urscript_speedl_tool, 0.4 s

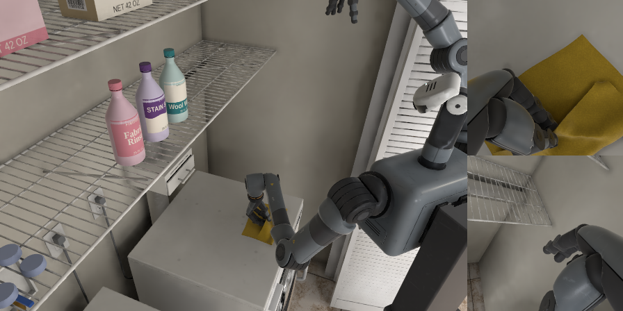R 350 264 1144, 0 100 0, -38 0 92, 96, tips 17 -13 122, 29 106 124, 6 107 125, -18 107 121. L 149 1076 1029, 64 74 -22, 66 -67 -33, 0, tips 16 -36 125, 24 -49 124, 6 -51 125, -13 -50 121. Camera 1955, 0 58 81, 100 -1 0

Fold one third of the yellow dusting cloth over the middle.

speedl(in_tool([0.000, 0.000, 0.000, 0.00, 0.00, 0.00]), a=5) # right
rq_move(0) # right
set_thumb([0.000, 0.000, 0.000]) # right
set_index([0.000, 0.000, 0.000]) # right
set_middle([0.000, 0.000, 0.000]) # right
set_ring([0.000, 0.000, 0.000]) # right
speedl(in_tool([0.000, 0.000, 0.000, 0.00, 0.00, 0.00]), a=5) # left
rq_move(208) # left
set_thumb([-0.001, 0.027, 0.003]) # left
set_index([0.004, -0.027, 0.000]) # left
set_middle([0.000, -0.021, 0.003]) # left
set_ring([0.000, -0.021, 0.000]) # left
